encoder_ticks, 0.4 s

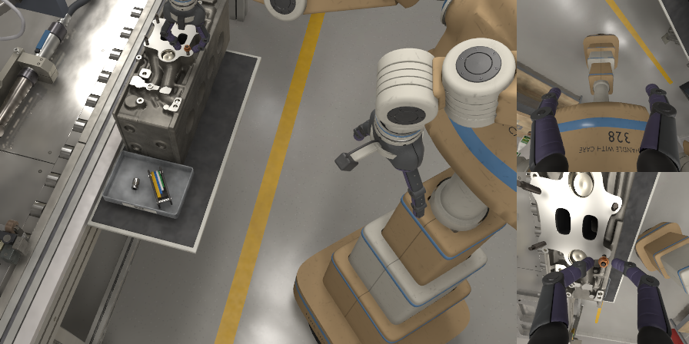R joints 47 37 50 42 -77 -107 -125, 378 -631 1118, 4 -4 -100, -80 60 -5, 26, tips 0 -22 146, 0 21 146. L joints 151 -18 -134 74 -12 80 -53, 313 -25 1416, -18 0 -98, 0 -100 0, 126, tips 0 75 146, 0 -74 147. Torso joints 761. Camera 681 193 2117, -25 -39 -88, -86 50 2
2580,2468,2617,2528,1168,833,630,26,0,-22,146,0,21,146,3761,1847,526,2893,1914,2955,1446,126,0,75,146,0,-74,147,761

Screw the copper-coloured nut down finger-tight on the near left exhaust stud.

2589,2486,2593,2496,1146,855,536,26,0,-22,146,0,21,146,3762,1847,526,2892,1914,2956,1446,126,0,75,146,0,-74,147,760
